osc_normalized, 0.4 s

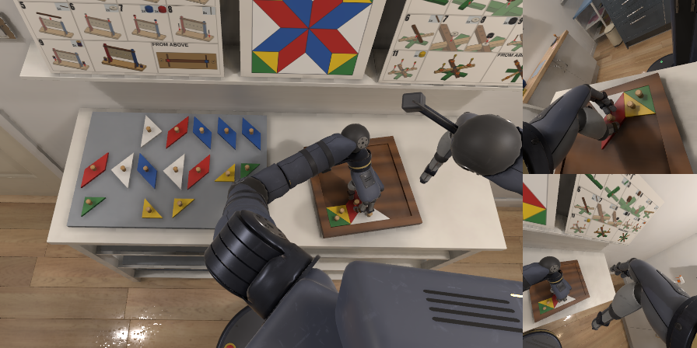R 433 86 465, 0 0 -100, 100 0 0, 96, tips 15 -12 123, 21 106 124, 4 106 125, -13 107 122, -28 104 102. L 459 161 36, 0 0 -100, 32 95 0, 21, tips 15 -29 125, 24 -63 125, 7 -66 126, -10 -40 64, -21 -40 57. Base. Camera -24 141 1057, 33 25 -91, 65 -76 3

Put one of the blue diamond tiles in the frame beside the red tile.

[0.000, 0.000, 0.000, 0.000, 0.000, 0.000, -1.00, 0.000, 0.000, 0.000, 0.000, 0.000, 0.000, 0.000, 0.000, 0.000, 0.000, 0.000, 0.000, 0.000, 0.000, 0.000, 0.001, 0.000, 0.045, 0.000, 0.000, 0.000, 0.54, 0.000, 0.000, 0.000, 0.000, 0.000, 0.000, 0.000, 0.000, 0.000, 0.000, 0.000, 0.006, -0.002, 0.007, 0.004, 0.000, 0.000, 0.000]
